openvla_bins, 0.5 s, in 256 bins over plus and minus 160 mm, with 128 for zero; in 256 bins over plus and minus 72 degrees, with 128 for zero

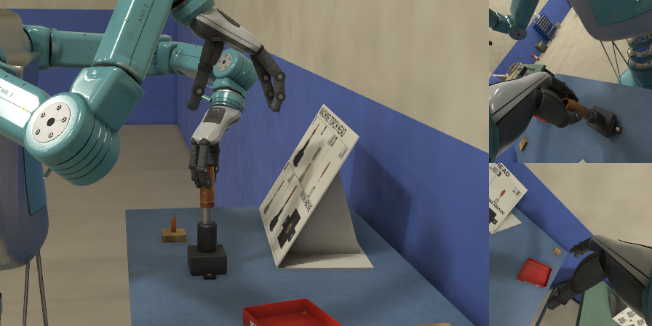R -15 -88 1180, -2 98 22, 99 -2 14, 96, tips 15 -12 123, 24 105 124, 6 106 125. L -71 30 1545, -1 97 23, 36 -21 91, 19, tips 14 -29 124, 24 -63 125, 6 -64 125. Base. Camera 545, 2 -98 -22

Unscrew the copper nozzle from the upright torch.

128 128 128 128 128 128 255 128 128 128 128 128 128 128 128 128 128 127 128 129 51 111 11 129 125 127 128 130 127 128 130 127 128 128 128
